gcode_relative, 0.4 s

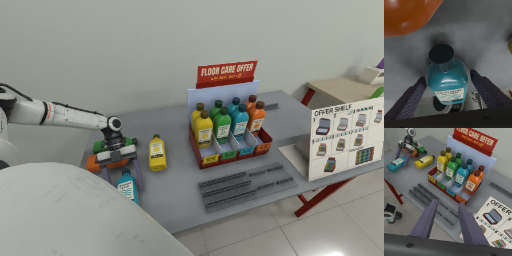R 573 -176 415, 7 74 -67, 99 -10 0, 44. L 209 413 23, -38 -56 -73, 83 -56 0, 96. Base. Head 36 42. Camera 138 49 592, 60 44 -67, 59 -81 0

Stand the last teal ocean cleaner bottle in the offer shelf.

T2 G91 G1 X0.9 Y0.3 Z-0.2 A0.0 B0.0 C0.0 S60.2
